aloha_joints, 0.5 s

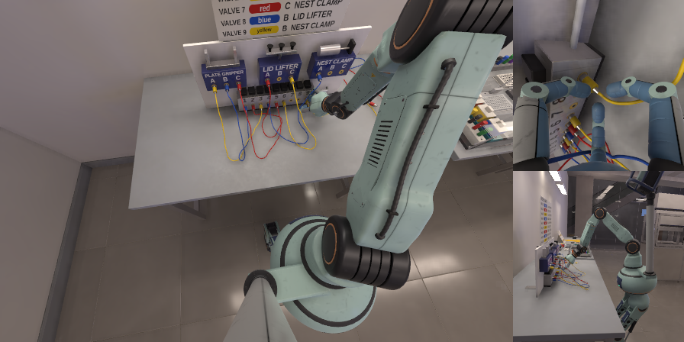R joints 21 36 116 129 30 43, 563 -127 41, 69 12 -71, -72 18 -67, 24, tips 0 -20 132, 17 10 133, -18 10 133. Torso joints 285. Base. Head -9 68. Camera 28 201 661, 37 -6 -93, -16 -99 0
[0.362, 0.632, 2.029, 2.256, 0.526, 0.752, 0.17, 0.000, -0.020, 0.132, 0.017, 0.010, 0.133, -0.018, 0.010, 0.133, 0.285, 0.000, 0.000, 0.000, -0.160, 1.189]

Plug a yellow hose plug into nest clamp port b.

[0.378, 0.568, 2.087, 2.227, 0.529, 0.769, 0.17, 0.000, -0.020, 0.132, 0.017, 0.010, 0.133, -0.018, 0.010, 0.133, 0.285, 0.000, 0.000, 0.000, -0.159, 1.189]
